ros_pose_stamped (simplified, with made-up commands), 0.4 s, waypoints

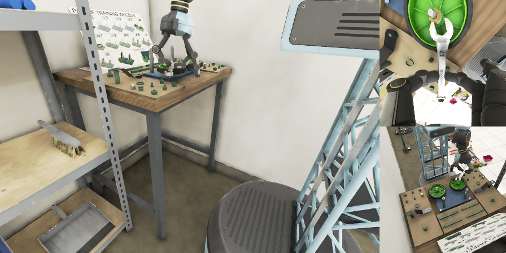R 536 -2 876, 7 12 -99, -89 -44 -12, 9, tips 0 -19 159, 30 95 176, 0 13 160, -30 95 176. Base. Camera 149 586 1012, 40 -78 -49, -88 -48 3
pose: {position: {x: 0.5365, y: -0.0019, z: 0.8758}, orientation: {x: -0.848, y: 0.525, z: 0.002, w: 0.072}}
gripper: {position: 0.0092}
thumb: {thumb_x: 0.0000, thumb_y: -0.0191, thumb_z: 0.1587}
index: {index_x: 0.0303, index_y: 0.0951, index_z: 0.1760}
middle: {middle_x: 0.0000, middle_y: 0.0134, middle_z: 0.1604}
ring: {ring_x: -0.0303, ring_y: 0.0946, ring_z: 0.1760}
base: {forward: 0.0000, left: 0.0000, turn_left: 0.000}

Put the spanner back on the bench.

pose: {position: {x: 0.5176, y: -0.0186, z: 0.8819}, orientation: {x: -0.823, y: 0.566, z: 0.039, w: 0.032}}
gripper: {position: 0.0000}
thumb: {thumb_x: 0.0000, thumb_y: -0.0100, thumb_z: 0.1529}
index: {index_x: 0.0303, index_y: 0.0955, index_z: 0.1759}
middle: {middle_x: 0.0000, middle_y: 0.0022, middle_z: 0.1540}
ring: {ring_x: -0.0303, ring_y: 0.0955, ring_z: 0.1761}
